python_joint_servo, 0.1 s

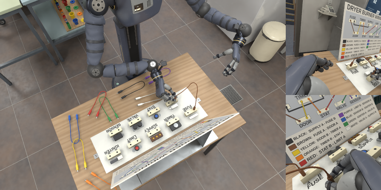R joints 30 28 -75 103 -34 -75 156, 542 -57 45, 71 49 -51, 61 -79 8, 0, tips 17 36 124, 16 57 125, 7 45 62, -10 43 56, -22 42 51. L joints 17 32 2 88 88 -74 -1, 538 236 140, -15 -79 -59, -96 25 -9, 96, tips 15 12 123, 21 -106 124, 4 -106 125, -13 -107 122, -28 -104 102. Torso joints 765. Camera 941 -442 1131, -42 20 -89, 51 86 -4
right.servo_j([0.516, 0.485, -1.316, 1.798, -0.595, -1.303, 2.730])
right.gripper.move(0.000)
right.move_thumb(0.017, 0.036, 0.124)
right.move_index(0.016, 0.057, 0.125)
right.move_middle(0.007, 0.045, 0.062)
right.move_ring(-0.010, 0.043, 0.056)
right.move_little(-0.022, 0.042, 0.051)
left.servo_j([0.293, 0.551, 0.040, 1.540, 1.537, -1.288, -0.010])
left.gripper.move(0.096)
left.move_thumb(0.015, 0.012, 0.123)
left.move_index(0.021, -0.106, 0.124)
left.move_middle(0.004, -0.106, 0.125)
left.move_ring(-0.013, -0.107, 0.122)
left.move_little(-0.028, -0.104, 0.102)
torso.move(0.765)

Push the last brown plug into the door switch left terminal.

right.servo_j([0.515, 0.488, -1.314, 1.808, -0.588, -1.309, 2.721])
right.move_thumb(0.016, 0.054, 0.118)
right.move_index(0.019, 0.040, 0.118)
right.move_ring(-0.010, 0.044, 0.056)
right.move_little(-0.021, 0.041, 0.051)
